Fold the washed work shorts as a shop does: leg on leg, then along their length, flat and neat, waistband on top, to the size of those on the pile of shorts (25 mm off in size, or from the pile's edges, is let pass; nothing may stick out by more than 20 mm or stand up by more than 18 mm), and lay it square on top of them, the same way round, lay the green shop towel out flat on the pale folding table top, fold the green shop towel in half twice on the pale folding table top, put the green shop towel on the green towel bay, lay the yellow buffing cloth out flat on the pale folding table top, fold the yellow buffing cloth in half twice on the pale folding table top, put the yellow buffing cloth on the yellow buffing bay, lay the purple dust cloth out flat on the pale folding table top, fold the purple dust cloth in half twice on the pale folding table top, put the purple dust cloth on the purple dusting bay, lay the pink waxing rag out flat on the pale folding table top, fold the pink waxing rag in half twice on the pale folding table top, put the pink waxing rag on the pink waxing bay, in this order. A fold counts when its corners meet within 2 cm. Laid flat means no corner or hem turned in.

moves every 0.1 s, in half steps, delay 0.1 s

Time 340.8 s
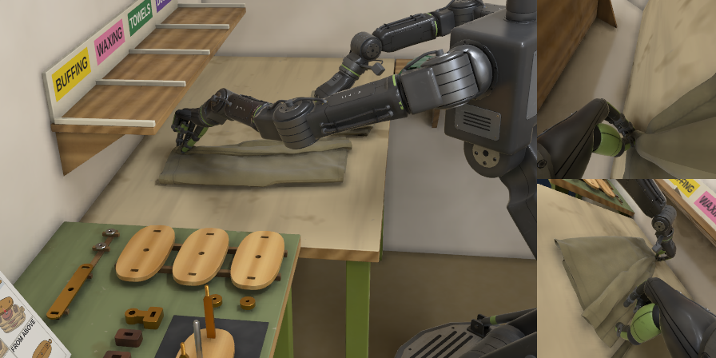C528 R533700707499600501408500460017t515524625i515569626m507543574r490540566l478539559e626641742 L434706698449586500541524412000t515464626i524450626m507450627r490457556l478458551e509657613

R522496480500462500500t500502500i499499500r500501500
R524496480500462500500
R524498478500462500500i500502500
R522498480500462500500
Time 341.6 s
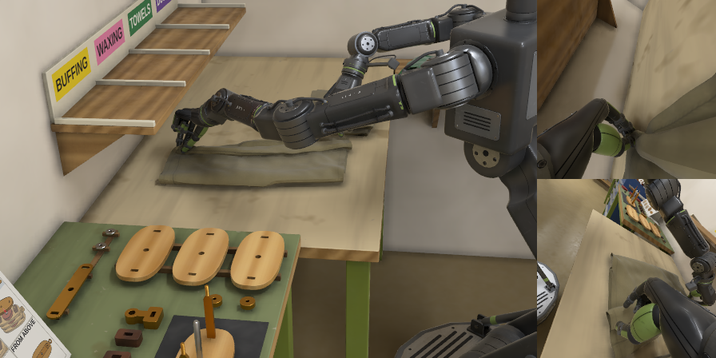C528 R541700698499600500446500416014t515526625i515567625m507543574r490540566l478539559e623646740 L434707698449586499541524412000t515464626i524450626m507450627r490457556l478458551e509657613

R509504489500466500500
R509522493500472500500
R508540497500478500500
R506546498500484500500
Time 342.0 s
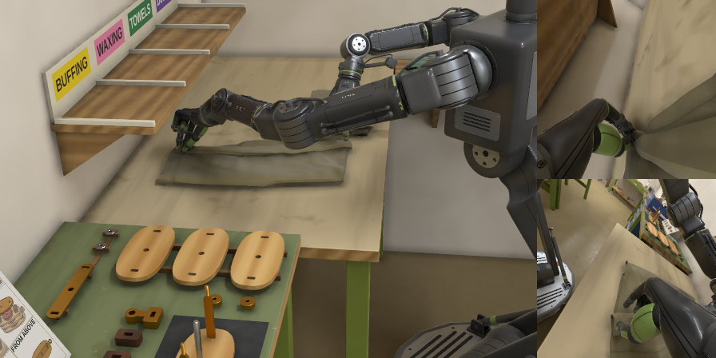C528 R543704696500600500468500405014t515526625i515568625m507543574r490540566l478539559e620650737 L434706697449586499542524412000t515464626i524450626m507450627r490457556l478458551e509657613

R504538498500488500500
R504520498
hold
hold
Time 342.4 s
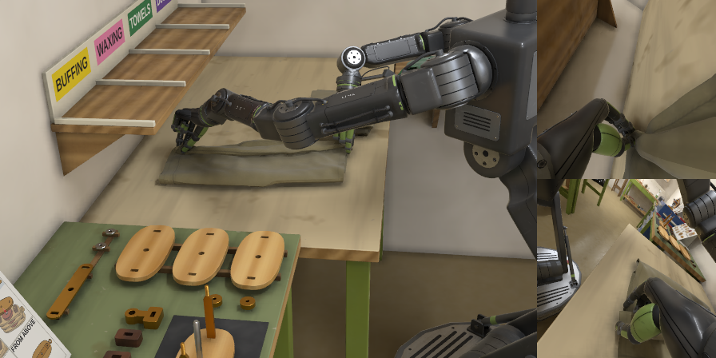C528 R543710695500600500475500403014t515526625i515567625m507543574r490540566l478539559e618653735 L434706698449586499541524412000t515464626i524450626m507450627r490457556l478458551e509657613

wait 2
R500496500t500506500i500495500
R496496500
R494496498t500505500i500495500
R496496498t500505500i500495500
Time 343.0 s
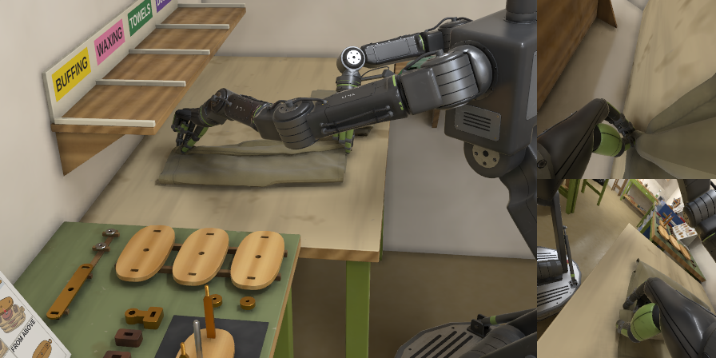C528 R542710695500600500474500403008t515530625i515564626m507543574r490540566l478539559e618653735 L434706698449586499541524412000t515464626i524450626m507450627r490457556l478458551e509657613

Rt500505500i501495500
R502496500t500505500i501494500
Rt500505500i501494500
Rt499505500i500495500
